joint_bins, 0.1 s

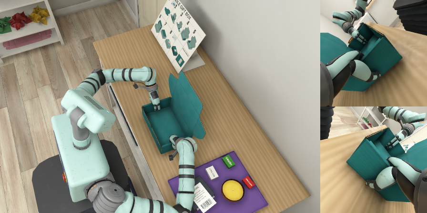R joints 61 42 -46 105 107 -84 -2, 463 -39 864, 0 0 -100, 2 100 0, 5, tips 13 24 104, 18 41 105, 4 41 106. L joints 42 56 -20 106 124 -97 -17, 466 202 878, 0 -6 -100, -4 100 -6, 5, tips 13 -29 104, 18 -46 105, 3 -47 106. Torso joints 193. Base. Camera 142 -561 2202, 23 49 -84, 91 -41 1

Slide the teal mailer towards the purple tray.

127 128 128 128 128 128 128 0 128 124 129 128 130 128 128 130 130 127 127 128 127 126 129 127 0 128 128 128 128 128 128 128 128 128 128 128 128 128
